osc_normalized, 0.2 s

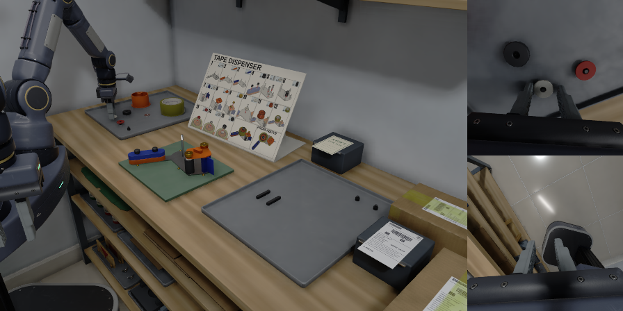R 336 -399 231, 0 0 -100, -94 -34 0, 30. L 176 584 25, -1 0 -100, 15 -99 0, 38. Base. Camera 664 -846 607, 0 88 -47, 100 0 0

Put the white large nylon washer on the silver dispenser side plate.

[0.000, 0.000, 0.000, 0.000, 0.000, 0.000, 0.46, -0.002, 0.006, -0.018, -0.003, -0.010, 0.000, 0.25, 0.000, 0.000, 0.000]
